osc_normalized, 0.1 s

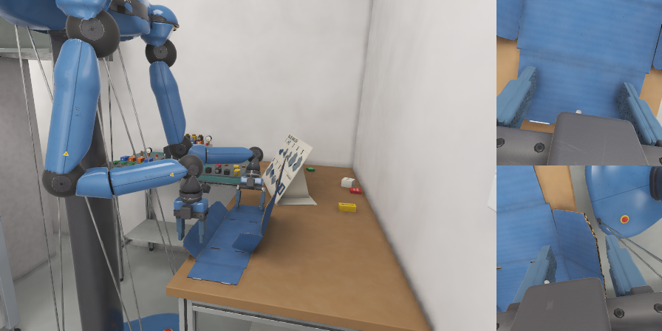R 277 -114 54, 0 0 -100, -99 11 0, 59. L 429 243 19, -4 -42 -91, -100 10 0, 94. Base. Camera 512 -944 507, -8 96 -25, 100 9 3

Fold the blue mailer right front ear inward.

[0.036, -0.004, 0.008, -0.003, 0.001, -0.012, 0.37, 0.000, 0.000, 0.000, 0.000, 0.000, 0.000, -1.00, 0.000, 0.000, 0.000]
